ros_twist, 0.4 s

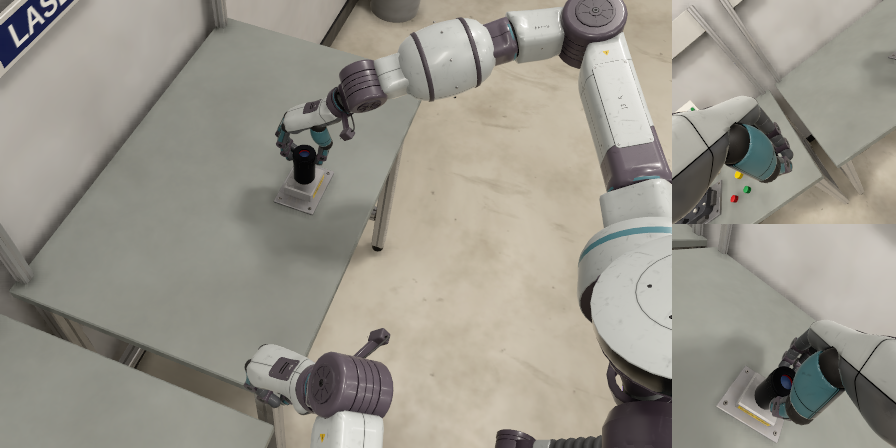R 751 -473 121, -1 0 -100, 100 -5 -1, 43, tips 21 26 153, 31 91 154, 5 88 154. L 617 111 233, 1 -1 -100, -98 22 -1, 0, tips 21 -51 153, 30 -66 154, 6 -64 154. Camera 479 463 1243, 11 -56 -82, -97 -25 4

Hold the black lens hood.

right_twist: {linear: {x: 0.002, y: 0.000, z: 0.000}, angular: {x: -0.02, y: -0.01, z: -1.49}}
right_gripper: {position: 0.028}
right_thumb: {thumb_x: 0.000, thumb_y: 0.000, thumb_z: 0.000}
right_index: {index_x: 0.000, index_y: 0.000, index_z: 0.000}
right_middle: {middle_x: 0.000, middle_y: 0.000, middle_z: 0.000}
left_twist: {linear: {x: 0.000, y: 0.000, z: 0.000}, angular: {x: 0.00, y: 0.00, z: 0.00}}
left_gripper: {position: 0.000}
left_thumb: {thumb_x: 0.000, thumb_y: 0.000, thumb_z: 0.000}
left_index: {index_x: 0.000, index_y: 0.000, index_z: 0.000}
left_middle: {middle_x: 0.000, middle_y: 0.000, middle_z: 0.000}
